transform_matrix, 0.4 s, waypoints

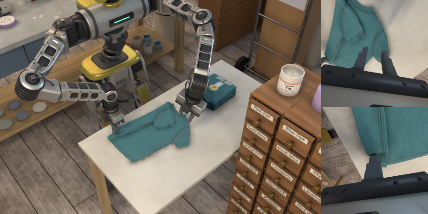R 303 -205 35, 0 0 -100, 100 -4 0, 0. L 491 23 107, -24 -7 -97, 93 28 -25, 33. Base. Camera 1237 -656 1139, -58 43 -70, 62 79 -2
right matrix: 0.037 0.999 -0.001 0.303 0.999 -0.037 0.003 -0.205 0.003 -0.001 -1.000 0.035; gripper: 0.000
left matrix: -0.288 0.928 -0.237 0.491 0.958 0.279 -0.071 0.023 0.000 -0.248 -0.969 0.107; gripper: 0.033
base: 0.000 0.000 0.000

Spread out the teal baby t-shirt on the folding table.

right matrix: 0.038 0.999 -0.002 0.304 0.999 -0.038 0.003 -0.207 0.003 -0.002 -1.000 0.020
left matrix: -0.288 0.928 -0.236 0.491 0.958 0.279 -0.071 0.023 0.000 -0.246 -0.969 0.107
